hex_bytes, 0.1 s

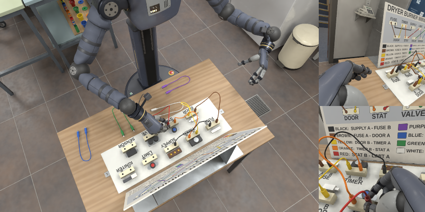R -9 1076 460, 59 74 32, 44 4 -90, 0, tips 15 37 124, 16 59 125, 7 44 68, -10 41 60, -21 40 54. L 380 991 690, -76 59 -27, -27 9 96, 96, tips 15 12 123, 21 -106 124, 4 -106 125, -13 -107 122, -28 -104 102. Camera 1131, -4 89 46, 100 4 0

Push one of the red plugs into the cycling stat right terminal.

7EE804811800800800FF3800800800800800800800800800800800800800800800800800800800800800000800800800800800800800800800800800800800800800
